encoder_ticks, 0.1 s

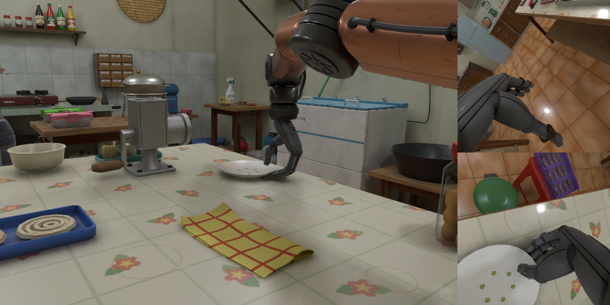R joints 82 56 -63 50 58 79 119, -113 -771 25, 25 -51 -82, -34 75 -57, 22, tips 13 22 104, 18 57 105, 3 56 105, -11 57 102. L joints -43 51 -35 81 -11 26 28, 614 -6 153, 0 0 -100, -100 0 0, 81, tips 13 10 103, 18 -89 104, 3 -89 105, -11 -90 102. Torso joints 17. Camera 437 -160 232, -56 -80 -21, -82 57 1
2981,2686,1330,2616,2704,2950,3406,22,13,22,104,18,57,105,3,56,105,-11,57,102,1557,2624,1654,2966,1926,2346,2367,81,13,10,103,18,-89,104,3,-89,105,-11,-90,102,17

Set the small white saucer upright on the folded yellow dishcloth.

3002,2708,1338,2561,2710,2960,3435,22,13,22,104,18,57,105,3,56,105,-11,58,102,1556,2625,1653,2965,1925,2346,2367,81,13,10,103,18,-89,104,3,-89,105,-11,-90,102,17
